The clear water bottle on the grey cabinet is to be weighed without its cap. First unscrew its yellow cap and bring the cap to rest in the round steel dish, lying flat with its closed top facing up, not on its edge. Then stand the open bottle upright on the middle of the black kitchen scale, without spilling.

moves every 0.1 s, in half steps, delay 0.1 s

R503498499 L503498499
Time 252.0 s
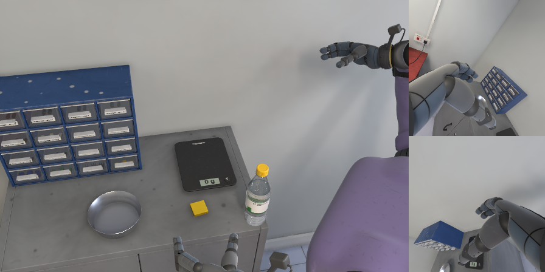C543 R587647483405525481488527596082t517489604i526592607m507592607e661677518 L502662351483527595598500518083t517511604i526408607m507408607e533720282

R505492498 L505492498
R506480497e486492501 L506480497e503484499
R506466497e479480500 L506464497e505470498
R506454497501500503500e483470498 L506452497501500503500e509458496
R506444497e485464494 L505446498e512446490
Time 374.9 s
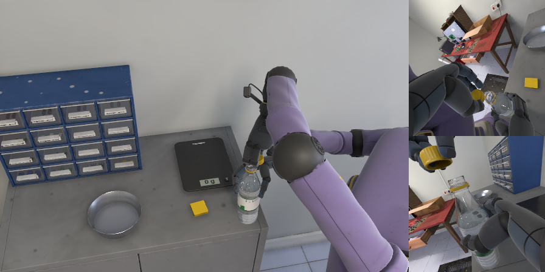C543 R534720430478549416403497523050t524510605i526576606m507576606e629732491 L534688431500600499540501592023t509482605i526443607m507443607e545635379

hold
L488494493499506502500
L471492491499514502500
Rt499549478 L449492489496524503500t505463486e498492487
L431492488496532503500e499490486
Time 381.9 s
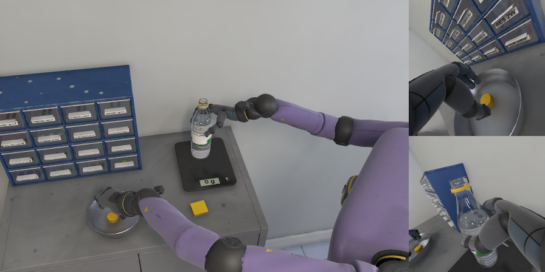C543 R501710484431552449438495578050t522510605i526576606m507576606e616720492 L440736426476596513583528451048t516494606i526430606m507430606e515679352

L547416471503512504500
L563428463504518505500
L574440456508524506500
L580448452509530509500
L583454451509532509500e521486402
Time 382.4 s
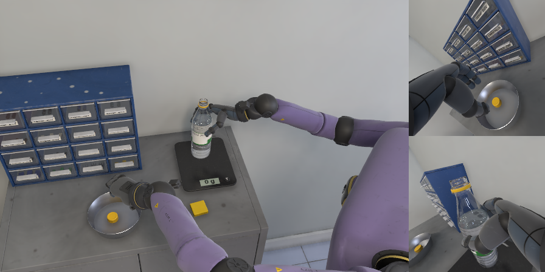C543 R501709484431552450438495578050t522510605i526576606m507576606e616720492 L453716418474594521574533442044t516490606i526430606m507430606e515666329

L583456451510532507500
L583454451510530507500
L581454450507528508500
L576456455506522506500
R504496500 L569462460505514503500e532504440
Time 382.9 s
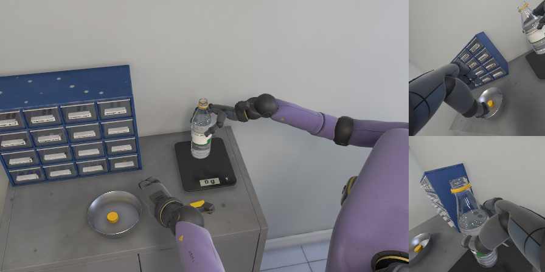C543 R501709484431552449438495578050t522510605i526576606m507576606e616720492 L474703405474590536552544427044t516490606i526430606m507430606e523665302

L555470470502508501500e524502459
L535480480499504502500e515502476
L518490492e506498494
Le499498502
L504496500
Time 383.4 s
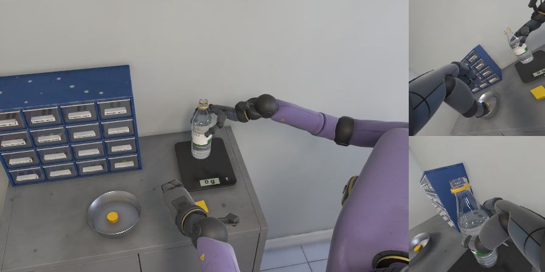C543 R501710484431553450438495578050t522510605i526576606m507576606e616720492 L486697398475588539546547424044t516490606i526430606m507430606e530666291

hold
hold
hold
L502498501
hold
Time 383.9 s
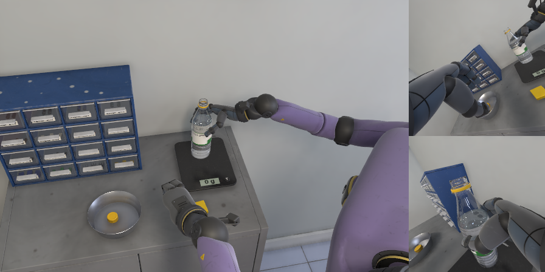C543 R501710484431552450438495578050t522510605i526576606m507576606e616720492 L486697398475589539546546424044t516490606i526430606m507430606e530666291

L502496501
hold
hold
R504498500
R505500498501500498500
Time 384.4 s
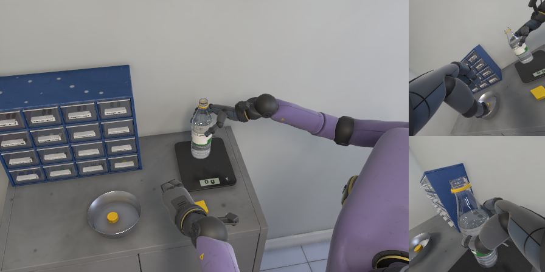C543 R501710484431552450438495578050t522510605i526576606m507576606e616720492 L486697398475589539546546424044t516490606i526430606m507430606e529666291

R507504495
R508508493501500498500
R508514493502500496500
R506512497
R505508498
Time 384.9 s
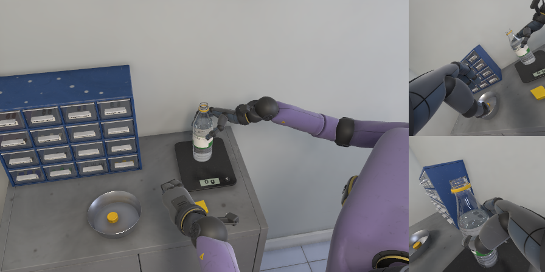C543 R502713483433554450438495578050t522510605i526576606m507576606e617721492 L486697398475589539546546424044t516490606i526430606m507430606e529666291

R505506498
R503504499498500499500
R503502499
R504498500500500500500
hold
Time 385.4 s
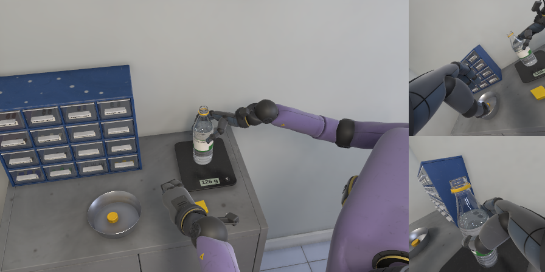C543 R502715483433555450438496578050t522510605i526576606m507576606e617722491 L486697398475589539546546424044t516490606i526430606m507430606e529666291

hold
R503500499t500541486i500472494m500485499
Rt500514498i500490499m500495500
Rt500499500i500501500m500501500
Rt500497500i500503500m500503500
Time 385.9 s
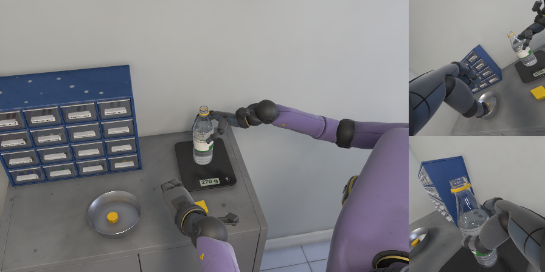C543 R503715483433555450438496578051t522510605i526577607m507577607e617722491 L486697398475589539546546424044t516490606i526430606m507430606e529666291

Rt500496500i500504500m500504500
Rt497481499i500514500m500514500
Rt496477496m500516499
Rt496486497i500508499m500509499
Rt497497499i500502500m500502500
